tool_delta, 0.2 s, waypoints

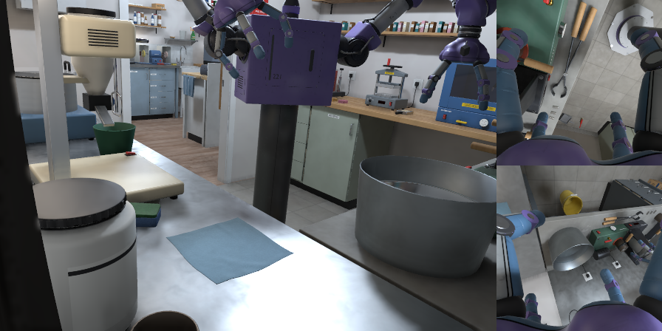R 37 26 1011, 55 84 3, 84 -55 -2, 136, tips 0 -82 179, 146 0 157, 0 74 179, -146 0 157. L 651 115 1170, 0 100 0, -96 0 -27, 195, tips 0 110 179, 110 0 179, 0 -110 179, -110 0 179. Camera 414, 2 31 95, 100 -7 0

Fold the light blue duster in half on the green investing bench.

R476534526481494494482t500508500i500500500m500488500r500500500 L500500500500500500500
